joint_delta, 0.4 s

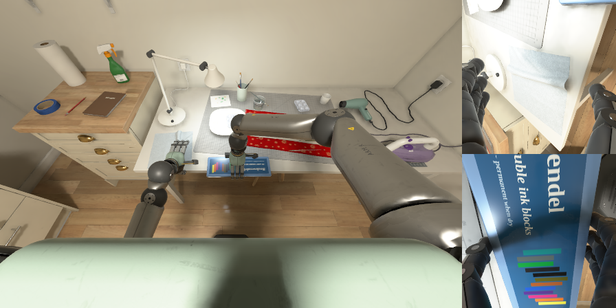R joints 75 10 -106 75 -67 -12 -26, 528 -29 766, 5 -1 -100, -100 -2 -5, 113, tips 0 -66 145, 23 64 147, 0 64 148, -23 64 148. L joints -15 12 -9 127 5 -66 10, 516 227 873, 71 1 -71, -71 0 -71, 126, tips 0 74 145, 23 -72 147, 0 -72 147, -23 -72 146. Torso joints 768. Base. Head 0 56. Camera 125 1 1482, 56 0 -83, 0 -100 0

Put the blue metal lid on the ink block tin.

R499499499500501498501502t500499500i500501500m500501500r500501500 L500500500500500500500476t500486500i500514500m500514500r500515500 B500500500
